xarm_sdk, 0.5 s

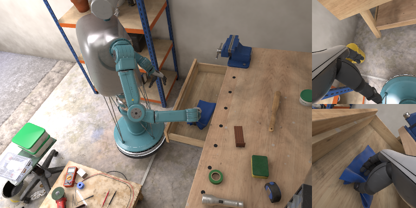R 315 -493 754, 0 0 -100, 71 70 0, 32, tips 15 23 124, 21 70 125, 4 70 125. L 245 -47 708, -28 0 -96, -96 0 28, 96, tips 15 12 123, 21 -106 124, 4 -106 125. Camera -52 -1260 1960, 13 64 -76, 90 -39 -17
right.set_servo_cartesian([315.2, -492.5, 753.9, -179.9, 0.0, 134.5])
right.set_gripper_position(279)
right.move_thumb(15.1, 23.4, 124.3)
right.move_index(21.2, 70.3, 125.2)
right.move_middle(4.1, 69.5, 125.0)
left.set_servo_cartesian([244.6, -47.3, 708.1, 163.5, 0.0, -90.0])
left.set_gripper_position(850)
left.move_thumb(15.2, 11.9, 123.1)
left.move_index(21.2, -105.6, 124.3)
left.move_middle(4.1, -106.2, 125.3)

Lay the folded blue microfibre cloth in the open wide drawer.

right.set_servo_cartesian([310.8, -489.2, 796.0, -179.9, 0.0, 134.5])
right.set_gripper_position(266)
right.move_thumb(15.1, 23.5, 124.2)
right.move_index(21.3, 68.9, 125.0)
right.move_middle(4.0, 69.0, 125.1)
left.set_servo_cartesian([244.8, -47.2, 707.9, 163.5, 0.0, -90.0])
